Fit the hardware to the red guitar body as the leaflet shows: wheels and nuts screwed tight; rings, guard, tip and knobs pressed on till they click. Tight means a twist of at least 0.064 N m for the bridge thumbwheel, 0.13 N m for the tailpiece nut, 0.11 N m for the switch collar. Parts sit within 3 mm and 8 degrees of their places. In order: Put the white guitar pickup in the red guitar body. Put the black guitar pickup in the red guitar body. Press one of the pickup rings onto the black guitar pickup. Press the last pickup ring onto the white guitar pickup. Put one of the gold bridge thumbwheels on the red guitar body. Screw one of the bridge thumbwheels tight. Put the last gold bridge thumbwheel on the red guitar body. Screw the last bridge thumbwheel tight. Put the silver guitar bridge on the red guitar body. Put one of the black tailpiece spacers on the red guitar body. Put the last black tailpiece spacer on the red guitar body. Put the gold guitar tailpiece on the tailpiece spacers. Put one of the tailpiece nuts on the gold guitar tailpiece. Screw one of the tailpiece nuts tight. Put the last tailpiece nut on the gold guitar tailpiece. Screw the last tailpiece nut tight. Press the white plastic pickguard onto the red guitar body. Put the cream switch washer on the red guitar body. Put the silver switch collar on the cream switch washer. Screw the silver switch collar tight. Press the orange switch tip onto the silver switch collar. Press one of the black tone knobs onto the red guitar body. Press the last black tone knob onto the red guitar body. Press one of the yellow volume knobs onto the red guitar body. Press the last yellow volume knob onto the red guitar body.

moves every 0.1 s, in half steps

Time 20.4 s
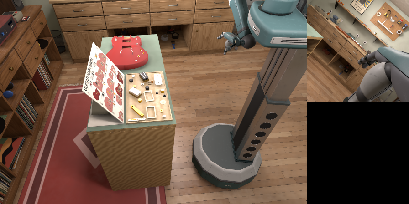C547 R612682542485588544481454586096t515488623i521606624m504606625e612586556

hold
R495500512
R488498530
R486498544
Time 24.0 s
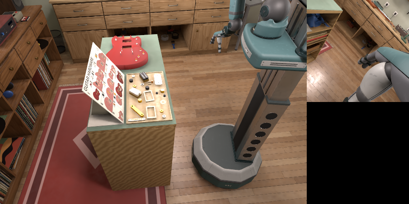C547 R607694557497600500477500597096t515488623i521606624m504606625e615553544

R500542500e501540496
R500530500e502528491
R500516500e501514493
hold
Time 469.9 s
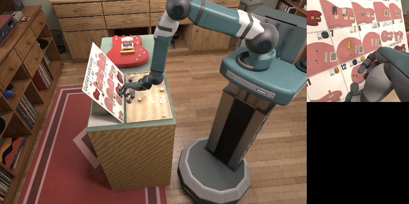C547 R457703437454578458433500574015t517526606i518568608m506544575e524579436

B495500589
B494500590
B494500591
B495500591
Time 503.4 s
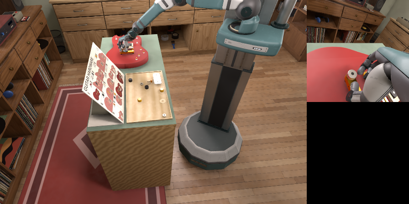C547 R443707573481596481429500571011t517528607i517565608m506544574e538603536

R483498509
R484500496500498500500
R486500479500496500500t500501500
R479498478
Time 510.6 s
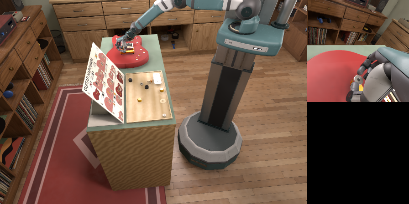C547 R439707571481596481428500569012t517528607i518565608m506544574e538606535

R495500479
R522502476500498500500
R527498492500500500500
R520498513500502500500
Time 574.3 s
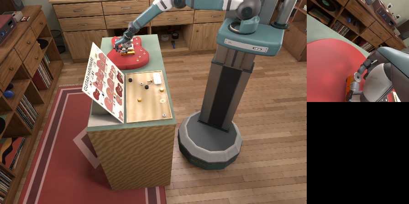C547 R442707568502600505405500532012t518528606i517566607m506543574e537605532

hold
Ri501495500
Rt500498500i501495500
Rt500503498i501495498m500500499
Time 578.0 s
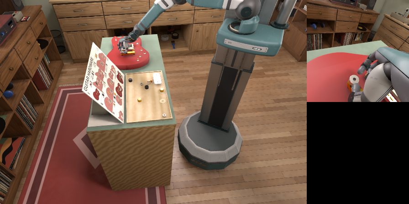C547 R442707569471593476437500577013t514528608i517567608m506544568e538600535

Rt505495498m500500505
Rt506496497i500499500m500499505
R498502482504490496500t506498497
R496502480518470484500t507499497
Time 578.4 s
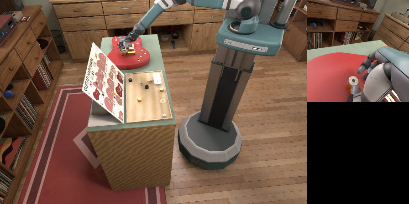C547 R442707570474594477435501576016t514524608i518566608m506543573e538601535

R494500480529452475500t506500497
R492498479534442475500t505500497
R491496481536442479500t503500497
R492494485533448485500t502501498
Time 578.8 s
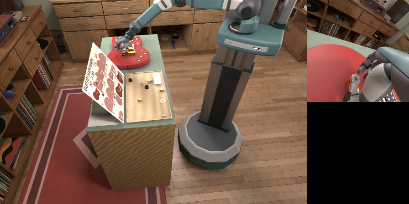C547 R443708569495599491414500552016t520524605i518566608m506543574e537604533

R495500493524462489500t500502499
R497502497513482495500t499502500
Rt498502500
R500500500t498502500
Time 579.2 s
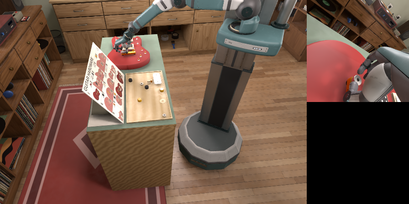C547 R442707568502600505405500531014t520526604i518566608m506543574e537604532

R500500503t498502500
Rt497498501i500495500
Rt497498502
Rt498498501i500495500
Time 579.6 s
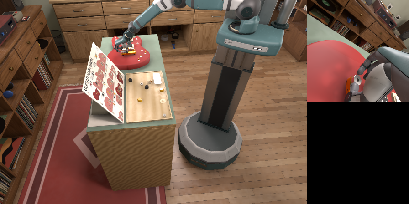C547 R442707568502600505405500531014t517525606i518563608m506543574e537604532

Ri501495500
R500500500i501495500
Ri501495500
Ri500495500
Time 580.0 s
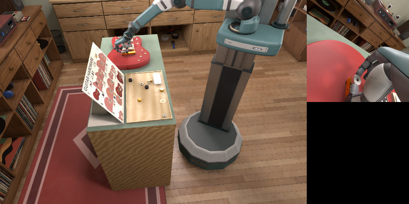C547 R442707568502600505405500532012t517524606i519557608m506543574e537604532

Ri500495500
hold
Rt500506499i501495496m500500499
R501500499t501513496i502490492m500500497
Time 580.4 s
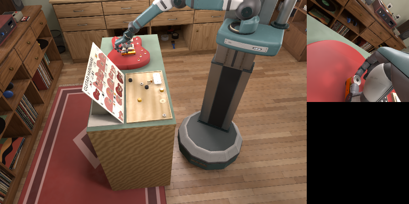C547 R442707568502600505405500532008t517526606i519554608m506543573e537604532

Rt502516494i503486489m500500497
Ri502486490m500500497
R496500499m500500497
Rm500500497
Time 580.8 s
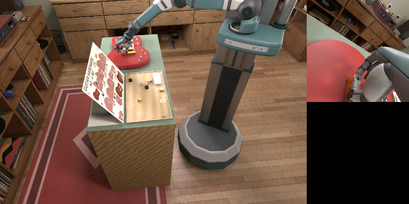C547 R443707568502600505405500532005t517530607i519556608m506543569e537604532

Rm500500497
R496500502494510503500
R496500502483526506500m500500497
R497500503475538512500
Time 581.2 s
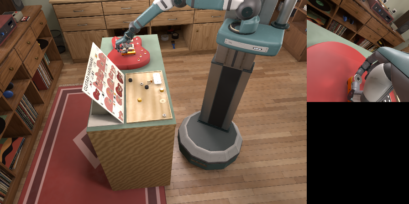C547 R443707568500600500408500539005t516530607i518556608m506543566e537603532

R497500503472542515500
R497500503474542517500i503484490m500501498
R499500504474542519500
R499502504475540521500
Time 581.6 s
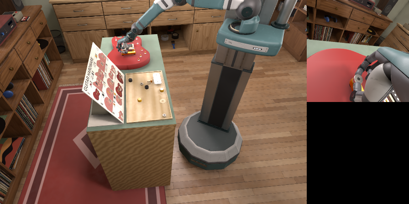C547 R443707567483597481425500566004t512531607i520557609m506544563e537601533

R499502504477538522500
R499500504482528519500
R497500506491516510500
hold
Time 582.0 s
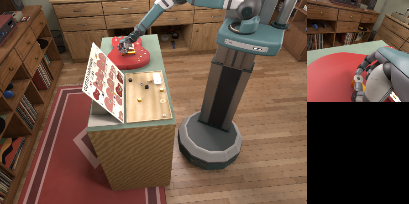C547 R442707567471592476436500577003t510532606i520557610m506544563e537600534

Rt510508494m500501499
hold
Rt505505498i500491495
Rt499500500i500499500m500499501
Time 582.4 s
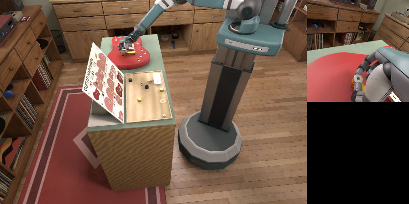C547 R442707567471592476436500577004t511532607i519558610m506545562e538600534

Rt499498500i500502500
Rt500495501i501503499
Rt501492499i499511498m500499503
Rt504491500m500500506
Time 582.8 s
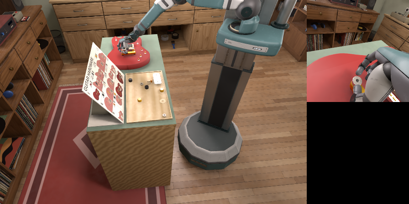C547 R442707568470592476437500578013t510526607i519565609m506543565e538600534

Rt506492500i498506499m500499507
R504504493t508494499m500500506
Rt509495498i499499499m500500505
Rt510495497
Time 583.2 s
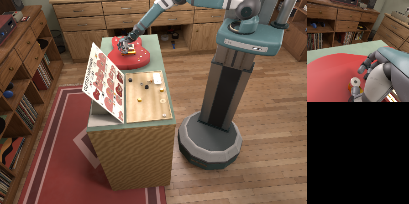C547 R442707569472593476436501577018t512523608i517568608m506543573e538600534

hold
Rt511497497
R498494485t511498497m500500501
R498482485t512499496
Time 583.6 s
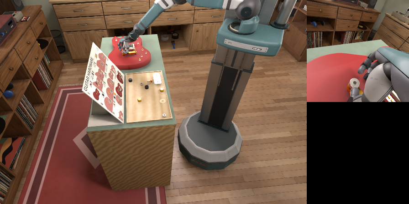C547 R443707570474594477436501577021t513520607i517568608m506543574e538600535

R495470482t512501496
R489460482t513502496
R486458479
Rt513502495
